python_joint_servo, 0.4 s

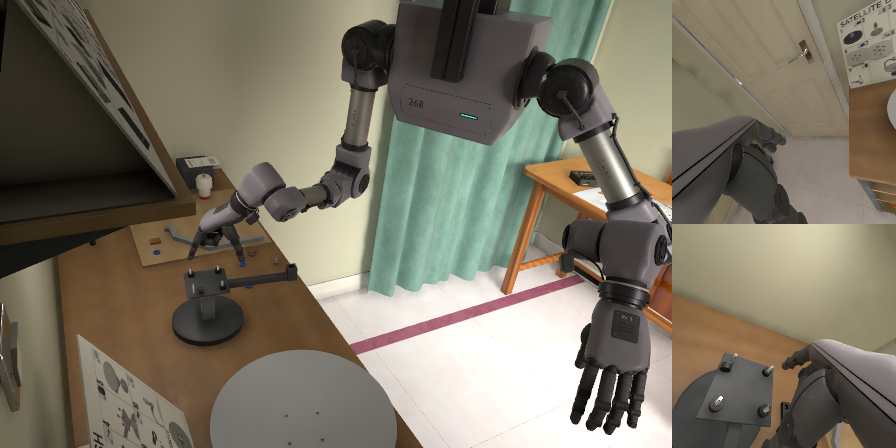R joints -6 2 110 -30 -84 58, 402 -371 170, 1 -1 -100, 51 -86 1, 71, tips 15 -12 123, 26 105 125, 5 44 74, -11 40 66, -27 37 59. L joints -1 43 124 26 -82 33, 461 420 306, 0 0 -100, -98 -20 0, 96, tips 15 12 123, 26 -105 124, 5 -106 125, -16 -106 122, -40 -102 103. Torso joints 630. Base. Camera 1124 346 857, -76 -42 -50, -53 84 9
right.servo_j([-0.104, 0.042, 1.917, -0.517, -1.465, 1.010])
right.gripper.move(0.071)
right.move_thumb(0.015, -0.012, 0.123)
right.move_index(0.026, 0.105, 0.125)
right.move_middle(0.005, 0.044, 0.074)
right.move_ring(-0.011, 0.040, 0.066)
right.move_little(-0.027, 0.037, 0.059)
left.servo_j([-0.026, 0.745, 2.164, 0.461, -1.434, 0.571])
left.gripper.move(0.096)
left.move_thumb(0.015, 0.012, 0.123)
left.move_index(0.026, -0.105, 0.124)
left.move_middle(0.005, -0.106, 0.125)
left.move_ring(-0.016, -0.106, 0.122)
left.move_little(-0.040, -0.102, 0.103)
torso.move(0.630)
base.move(0.000, 0.000, 0.000)

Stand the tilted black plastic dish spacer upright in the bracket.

right.servo_j([-0.205, 0.029, 1.979, -0.493, -1.103, 0.635])
right.gripper.move(0.052)
right.move_thumb(0.015, 0.002, 0.124)
right.move_index(0.024, 0.092, 0.126)
right.move_middle(0.005, 0.044, 0.073)
right.move_ring(-0.011, 0.040, 0.065)
left.servo_j([-0.025, 0.744, 2.164, 0.461, -1.435, 0.571])
